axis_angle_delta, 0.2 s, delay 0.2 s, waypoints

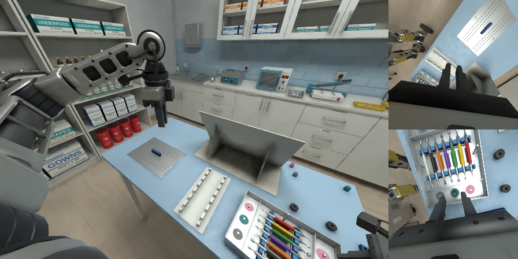R 344 -243 96, 6 29 -96, 98 -21 0, 36. L 401 301 321, 0 0 -100, 94 34 0, 14. Base. Camera 119 40 534, 74 38 -55, 46 -89 0

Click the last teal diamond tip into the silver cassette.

right position: 0.0 0.0 0.0; rotation: 0.10 -0.74 -0.66 0.3
left position: -0.1 0.0 0.0
base: 0.1 0.0 0.9
